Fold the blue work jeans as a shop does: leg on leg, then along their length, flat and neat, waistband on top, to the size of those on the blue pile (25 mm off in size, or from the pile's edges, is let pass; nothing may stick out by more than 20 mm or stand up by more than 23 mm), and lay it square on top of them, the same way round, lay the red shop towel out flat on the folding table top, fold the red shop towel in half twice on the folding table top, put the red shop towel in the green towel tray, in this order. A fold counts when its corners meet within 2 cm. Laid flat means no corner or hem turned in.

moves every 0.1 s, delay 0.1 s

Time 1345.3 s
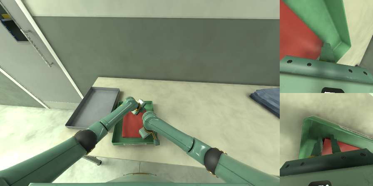C545 R515659308499600500418499442035e575608267 L513656360545581537562442553000e447600280 E500546

R503502501500500499505
R504502501
R504502501500500499504
R504502502
R504502501
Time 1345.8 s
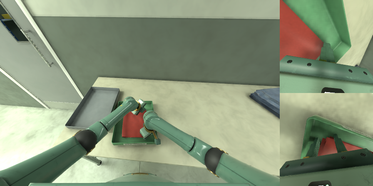C545 R516659309499600500418499442044e576608267 L513656360545581537562442553000e447600280 E500546

R503502501
hold
R501502500500500500500
R501502500499500501500
R501502500498500502500
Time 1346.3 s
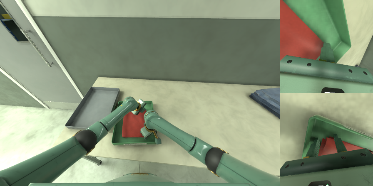C545 R516659309498600499418497442044e577608267 L513656360545581537562442553000e447600280 E500546

hold
R501502500499500501500
hold
hold
R500502500500500500500
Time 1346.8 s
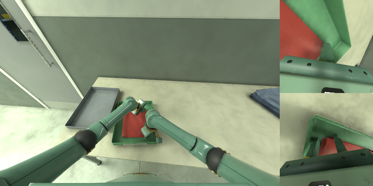C545 R516659309495600497418494443044e577607267 L513656360545581537562442553000e447600280 E500546

hold
R501502500499500500500
hold
R501502500500500500500
hold
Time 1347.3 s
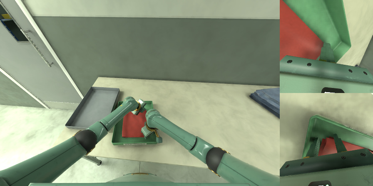C545 R516659309494600496419493442044e578607267 L513656360545581537562442553000e447600280 E500546

hold
R499502499500500500496
R498502499500500500492
R498502498499500501500
R498502498499500501496
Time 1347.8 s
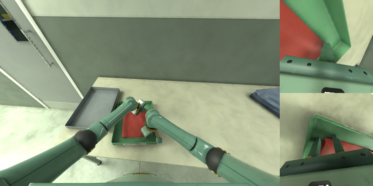C545 R516659309494600496419493442036e577607267 L513656360545581537562442553000e447600280 E500546

R498501498
R497501498499500501495
R497501498
R498502498499500501496
R497502497499500501500
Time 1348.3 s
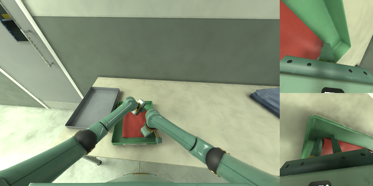C545 R515659309492600495419490443024e577608267 L513656360545581537562442553000e447600280 E500546

R498502498499500501500
R498502498
hold
hold
R499500498 L501496500
R499499498 L501493500
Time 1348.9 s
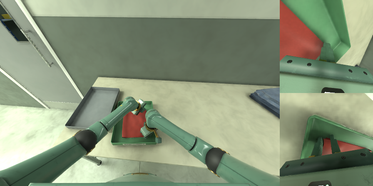C545 R514659308491599494419489443023e577608267 L513656360545581537562442553000e447600280 E500546

R499497499 L499491500
R499495499500500501505 L498492498
R500494499 L498493497499499500500
R501494499500500500500 L497493496
R501495500 L495494496
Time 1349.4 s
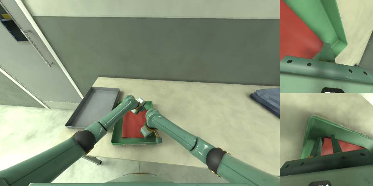C545 R514657308490599494419489443028e577607267 L512652359544582537561442554000e445600279 E500546

R500495500 L494494495
R500495500 L495493495
R500495500500500500506 L496493495500500501500
R500495500 L496494495
R500495499500500499509 L496494496
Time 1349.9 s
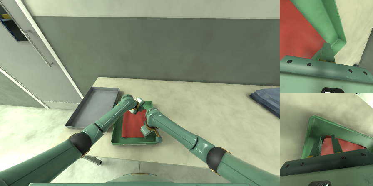C545 R514655308491599494419489443034e578607268 L509648357543582537562443554000e441602277 E500546

R500495499501500499500 L495494496
R500495500501500498503 L495494496e496504495
R501495501501500498500 L495494496
R500494501501500498504 L496494496
R500494501 L495494496
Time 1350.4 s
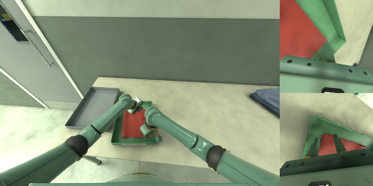C545 R515652308494600496418492443046e577606269 L507645355543582537562443554000e438603275 E500546

R499494501501500499505 L495494495
R500494501502500498500e497500500 L495494496
R501495502 L496495496
L497496498
hold
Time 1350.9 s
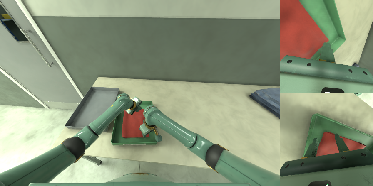C545 R515650309496600498418495443051e577606270 L505643353544582537561443554000e436604274 E500546

hold
hold
R501491499503494499507 L495491495500496500515
R502484498505488498514 L490482491500492500529
R504481497506486498500 L487478489500491500500
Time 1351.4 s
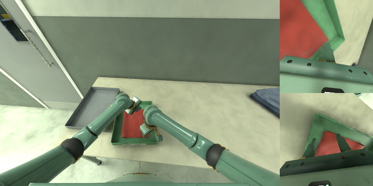C545 R515646308497600501424498436065e578605271 L502639351541582539558443558027e434605272 E500546

R505483497505486498508 L487479488500491500517
R506483498506486498500 L487480489500490500500
R506483499506486498506 L486482490500490500513
R506484500506486498500 L486484490500491500500
R507485501505487498504 L485486490500492500506
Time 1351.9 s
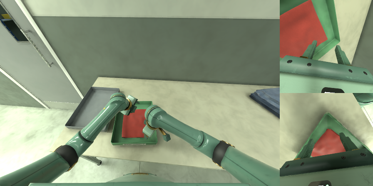C545 R518637308498599512443509419079e583603273 L495629346534582546548442566057e430607267 E500546

R508485501505487498500e509497501 L484488490500494500500
R509485502506487498504 L483489491499495500507
R510485502506486498500 L482490491499495500500e494503491
R510485503506486498504 L481490491500496501507
R511486503506487497500 L481490490500496501500
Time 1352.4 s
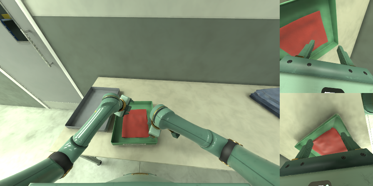C545 R523629309497597522465520408091e589600273 L485623341529582549541443571077e426609262 E500546

R512487503506487497504 L480491491500496500506
R513487503506487498500 L480492491500496500500
R514487504506486498504 L480492491500496500507
R515487505506486498500 L478492491500495500500
R515487505506487498504 L476492491500495500507
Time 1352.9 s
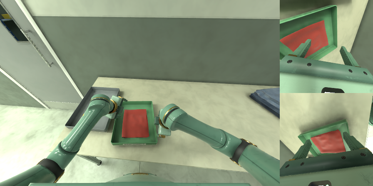C545 R530622311495595532490531406099e598597272 L475618336526582552535442574090e419609257 E500546

R516487506506487498500 L475493491499496500500e488500489
R517488506506487498504 L476494492499496500506
R519488507506486498500 L475496492500496501500
R520487507506486498504 L474497492500496501507
R520487507506487498500e523488487 L473498492500495500500
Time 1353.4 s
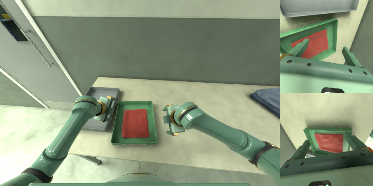C545 R539616314489591540515542410110e610590268 L461615332521582553530443576110e411608251 E500546

R519488507506488498500 L474498492500496500500
R512492505504492499500 L483499495500498500500
hold
hold
R500500500
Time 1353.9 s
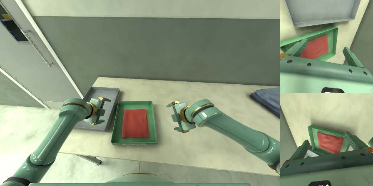C545 R545612316485589544526546415110e616587264 L454615330520582554526443578110e406606247 E500546

E498500
E483496
E454490
E419481
E390474
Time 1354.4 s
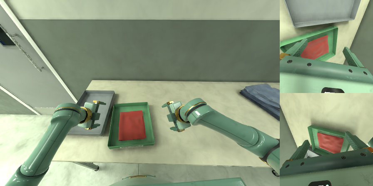C543 R531613321479589541538546420110e610588280 L439616321511582556514443581110e405607232 E491544

E373470
E372470
E386474
E416481
hold
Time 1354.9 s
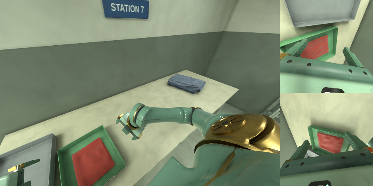C535 R473616319459589521578546458110e561591332 L399619265476582552465443574110e423610173 E456535

hold
hold
hold
hold
hold
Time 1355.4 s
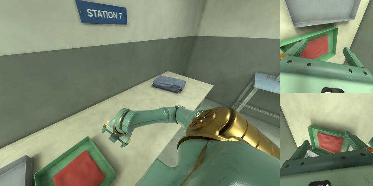C534 R467616317457589518581546463110e553591336 L396619257472582550459443571110e427610167 E451535

hold
hold
hold
hold
hold
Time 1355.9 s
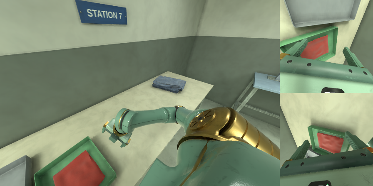C534 R467616317457589518581546463110e553591336 L396619257472582550459443571110e427610167 E451535

done
